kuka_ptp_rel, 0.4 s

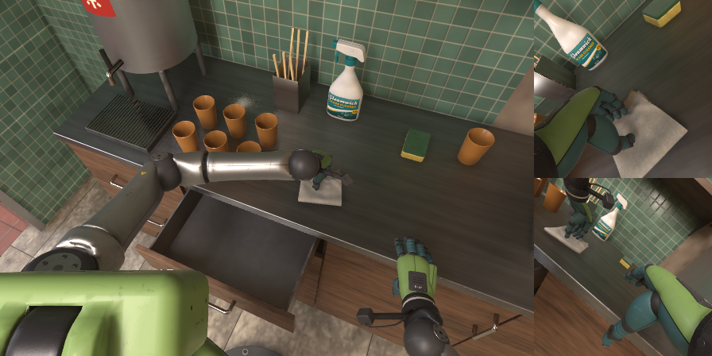R joints 31 72 -55 131 10 -38 62, 486 -209 970, 42 17 -89, 82 35 45, 96, tips 15 -12 123, 21 106 124, 4 106 125, -13 107 121, -27 103 103. L joints 65 24 -76 87 33 -79 70, 637 73 918, 0 0 -100, -99 -14 0, 35, tips 15 -21 124, 21 -72 125, 4 -72 125, -13 -73 121, -28 -75 109. Camera 109 -160 1771, 44 36 -82, 55 -83 -7

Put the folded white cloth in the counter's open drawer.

L: PTP_REL {A1 -0.33, A2 -0.20, A3 -0.30, A4 0.61, A5 -0.59, A6 0.26, A7 0.04}
L: GRIP(35.8)
